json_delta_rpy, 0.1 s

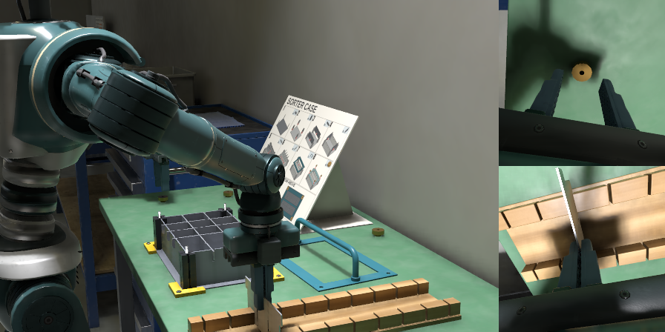R 245 -408 65, 0 0 -100, 99 -16 0, 2. L 408 430 49, 0 0 -100, -7 -100 0, 46. Base. Camera -262 -1315 529, 46 86 -23, 88 -48 -3

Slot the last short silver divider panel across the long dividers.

{"right": {"position": {"x": 0.2, "y": 0.1, "z": 19.1}, "grip": 0.00}}
